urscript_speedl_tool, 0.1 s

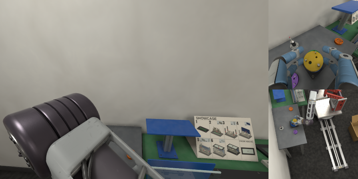R -272 486 425, 56 57 60, 73 0 -68, 49, tips 18 -33 146, 18 32 147, -18 34 147, -18 -34 147. Camera 1511, 0 34 94, 100 0 0

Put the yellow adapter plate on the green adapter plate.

speedl(in_tool([0.032, -0.002, 0.065, 0.00, 0.00, 0.00]), a=5)
rq_move(156)
set_thumb([0.000, 0.000, 0.000])
set_index([0.000, 0.000, 0.000])
set_middle([0.000, 0.000, 0.000])
set_ring([0.000, 0.000, 0.000])
